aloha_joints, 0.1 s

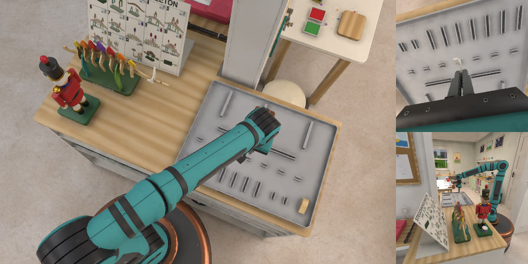R joints 28 -8 118 -1 70 -29, 495 -237 120, -1 -1 -100, -1 100 -1, 5. Base. Camera 135 -189 1146, 32 13 -94, 39 -92 1
[0.497, -0.137, 2.066, -0.010, 1.213, -0.506, 0.05, 0.000, 0.000, 0.000]

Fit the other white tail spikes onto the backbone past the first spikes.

[0.367, -0.149, 2.049, 0.000, 1.243, -0.380, 0.00, 0.000, 0.000, 0.000]
